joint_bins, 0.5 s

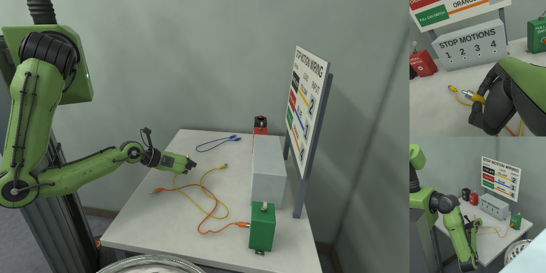R joints -28 23 128 -41 86, 413 -212 939, 55 52 -65, 69 -72 1, 3, tips 18 34 106, 18 57 108, 6 45 63, -10 43 56. Torso joints 794. Base. Camera 237 -893 1406, 30 84 -45, 94 -35 -2

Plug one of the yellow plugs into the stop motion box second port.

174 101 119 42 149 0 128 128 128 128 128 128 128 128 128 128 128 128 128 128 128 128
